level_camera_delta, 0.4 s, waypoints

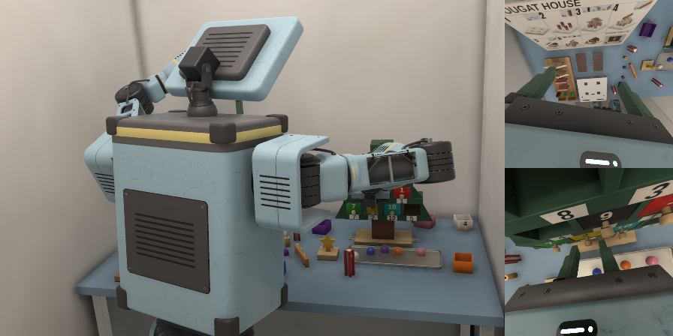R 324 643 1595, 15 84 52, 96 0 -28, 34. L -120 350 1784, 0 100 0, 83 0 -55, 110. Base. Camera 765, -2 28 96, 100 8 0

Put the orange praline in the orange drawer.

R499505462497515500500 L500500499
